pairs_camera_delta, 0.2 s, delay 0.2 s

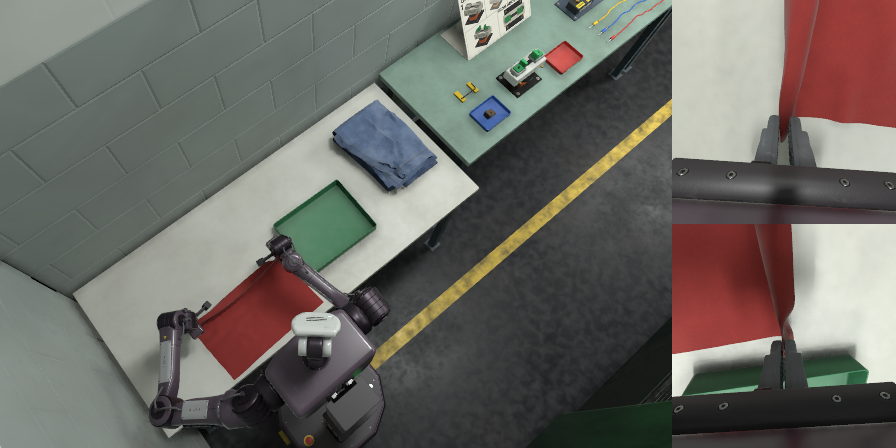R -226 127 2221, -13 23 96, -65 -75 10, 2. L -539 382 2120, -13 23 97, 65 76 -9, 10. Base. Camera 2206, 1 -36 -93

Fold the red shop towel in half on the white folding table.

R: position x=+1 y=+2 z=-1 grip=+3 | L: position x=+0 y=+1 z=-1 rotation rx=+0.0 ry=-0.1 rz=+0.1 grip=-4 | base forward=+0 left=+0 turn_left=+0.0
